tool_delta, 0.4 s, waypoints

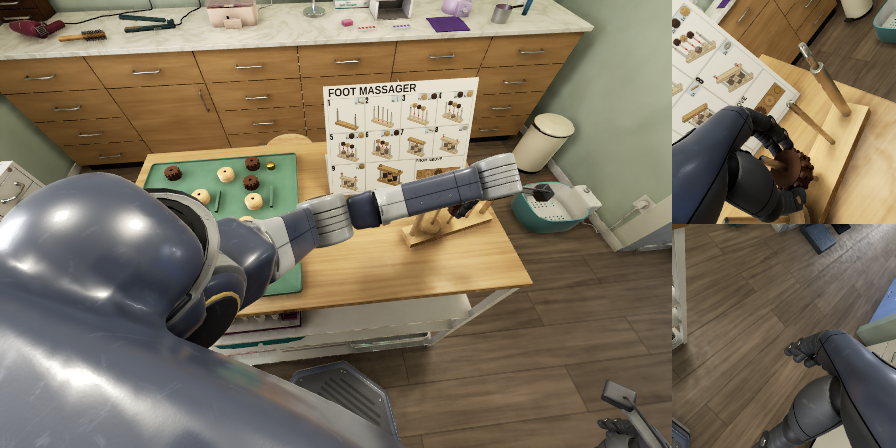R 408 559 -50, -19 98 -8, 91 21 35, 96, tips 15 -12 123, 21 106 124, 4 106 125, -13 107 122, -28 104 102. L 313 536 425, 0 100 0, -27 0 -96, 41, tips 16 -18 124, 24 -74 125, 6 -74 125, -11 -42 56, -22 -42 51. Base. Head 33 56. Camera 1497, 0 83 56, 100 0 0

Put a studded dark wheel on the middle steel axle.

R500500500 L500500523500500500486t501488498i499506499m500506498r500500500l500500500 B500500500 E500500
